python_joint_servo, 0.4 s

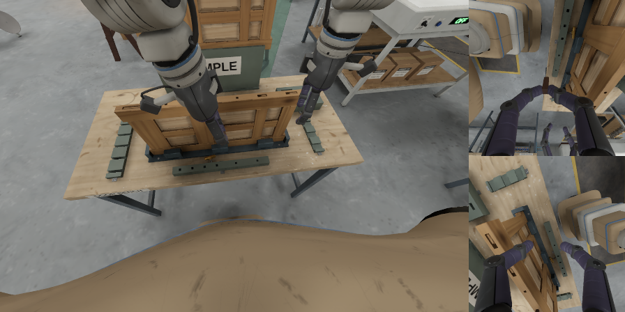R joints 136 27 -118 113 -69 33 14, 375 -217 313, 1 0 -100, -93 36 0, 45, tips 0 -31 146, 0 30 146. L joints 126 5 -91 108 -65 26 32, 314 -9 338, 4 -26 -97, 99 14 0, 3, tips 0 7 145, 0 -12 146. Torso joints 518. Base. Camera 104 -7 610, 47 -7 -88, -13 -99 0
right.servo_j([2.368, 0.470, -2.056, 1.968, -1.206, 0.572, 0.242])
right.gripper.move(0.045)
right.move_thumb(0.000, -0.031, 0.146)
right.move_index(0.000, 0.030, 0.146)
left.servo_j([2.206, 0.087, -1.595, 1.891, -1.127, 0.450, 0.553])
left.gripper.move(0.003)
left.move_thumb(0.000, 0.007, 0.145)
left.move_index(0.000, -0.012, 0.146)
torso.move(0.518)
base.move(0.000, 0.000, 0.000)

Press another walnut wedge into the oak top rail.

right.servo_j([2.365, 0.466, -2.059, 1.959, -1.206, 0.573, 0.236])
right.move_index(0.000, 0.031, 0.146)
left.servo_j([2.204, 0.088, -1.599, 1.886, -1.127, 0.451, 0.547])
left.gripper.move(0.000)
left.move_thumb(0.000, -0.016, 0.130)
left.move_index(0.000, 0.025, 0.122)
base.move(0.040, -0.041, -0.001)
